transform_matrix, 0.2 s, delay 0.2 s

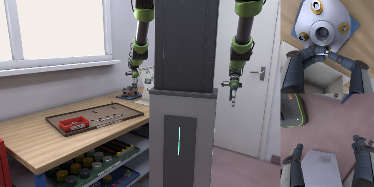R 600 -221 45, 0 0 -100, 100 0 0, 126, tips 0 -75 146, 12 74 147, -12 74 147. L 676 526 80, 0 0 -100, 98 22 0, 3, tips 0 10 127, 12 -10 130, -12 -11 130. Base. Camera -929 -129 436, 91 35 -23, 35 -94 -1
right matrix: 0.000 1.000 -0.002 0.600 1.000 0.000 -0.001 -0.221 -0.001 -0.002 -1.000 0.045; gripper: 0.126; thumb: 0.000 -0.075 0.146; index: 0.012 0.074 0.147; middle: -0.012 0.074 0.147
left matrix: -0.217 0.976 0.001 0.676 0.976 0.217 0.004 0.526 0.003 0.002 -1.000 0.080; gripper: 0.003; thumb: 0.000 0.010 0.127; index: 0.012 -0.010 0.130; middle: -0.012 -0.011 0.130
base: 0.000 0.000 0.000

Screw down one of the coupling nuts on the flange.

right matrix: 0.000 1.000 -0.003 0.600 1.000 0.000 0.000 -0.220 0.000 -0.003 -1.000 0.045
left matrix: -0.217 0.976 0.000 0.676 0.976 0.217 0.003 0.525 0.003 0.000 -1.000 0.078; gripper: 0.022; thumb: 0.000 0.020 0.130; index: 0.012 -0.019 0.131; middle: -0.012 -0.019 0.131
